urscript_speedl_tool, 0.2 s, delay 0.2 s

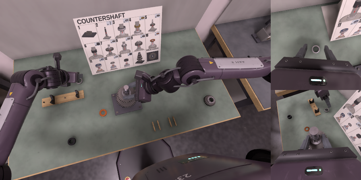R -12 569 201, -71 71 4, 6 0 100, 41. L -292 655 322, 3 87 50, 100 0 -5, 60. Base. Camera 1577, 4 94 35, 100 -5 0

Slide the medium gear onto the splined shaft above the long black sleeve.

speedl(in_tool([-0.010, 0.001, 0.012, 0.00, 0.00, 0.00]), a=5) # right
rq_move(183) # right
speedl(in_tool([0.000, 0.000, 0.000, 0.00, 0.00, 0.00]), a=5) # left
rq_move(115) # left
set_base([0.000, 0.000, 0.00])
